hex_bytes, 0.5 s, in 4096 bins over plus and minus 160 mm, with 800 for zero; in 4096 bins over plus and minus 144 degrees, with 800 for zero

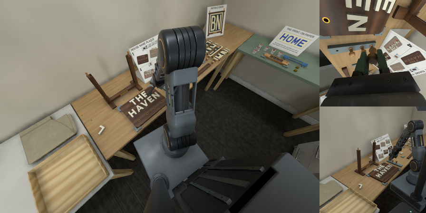R -23 598 531, -13 85 51, -89 -33 32, 24. Base. Head -31 60. Camera 1497, 0 87 50, 100 0 0

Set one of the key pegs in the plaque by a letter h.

CC3A716FB7A08446CDFF8800800800800800
